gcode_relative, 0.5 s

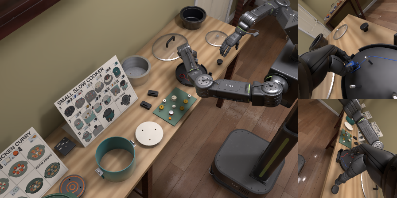R 383 -61 201, 0 0 -100, 34 94 0, 81, tips 13 -10 103, 18 89 104, 3 90 105, -11 90 102, -24 88 86. L 581 5 53, -1 0 -100, -4 100 0, 9, tips 13 -27 104, 21 -47 106, 5 -49 105, -9 -36 47, -18 -35 43. Base. Camera 28 1213 1399, 36 -48 -80, -81 -59 0

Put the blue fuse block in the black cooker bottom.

T2 G91 G1 X0.2 Y-0.2 Z-12.4 A0.0 B0.5 C2.5 S0.0
